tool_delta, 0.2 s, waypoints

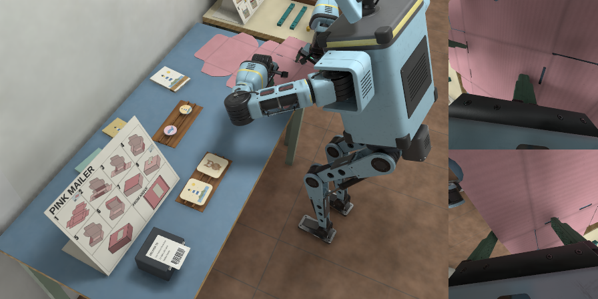R 387 1231 1521, -9 93 35, -80 -27 53, 110. L 206 1224 1401, 29 86 42, -51 51 -69, 0. Base. Camera 2041, 0 77 64, 100 0 0

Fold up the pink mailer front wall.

R498507495498500501500 L503503505499501500500 B500500500
